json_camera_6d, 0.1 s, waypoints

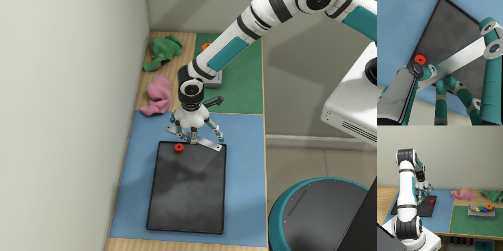R 12 32 1481, 3 63 77, -47 69 -55, 14, tips 0 -15 147, 89 -29 145, 7 13 147, -7 13 147, -89 -29 145. Camera 1307, -3 -63 -78
{"arm": {"position": [0.012, 0.032, 1.481], "rotation": [0.882, 0.350, -0.316, -0.471, 0.692, -0.548], "gripper": 0.014, "thumb": [0.000, -0.015, 0.147], "index": [0.089, -0.029, 0.145], "middle": [0.007, 0.013, 0.147], "ring": [-0.007, 0.013, 0.147], "little": [-0.089, -0.029, 0.145]}}

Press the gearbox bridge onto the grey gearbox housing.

{"arm": {"position": [0.014, 0.016, 1.493], "rotation": [0.854, 0.388, -0.345, -0.519, 0.672, -0.528], "gripper": 0.001, "thumb": [0.000, -0.001, 0.139], "index": [0.090, -0.029, 0.145], "middle": [0.002, 0.002, 0.140], "ring": [-0.002, 0.002, 0.140], "little": [-0.089, -0.029, 0.145]}}
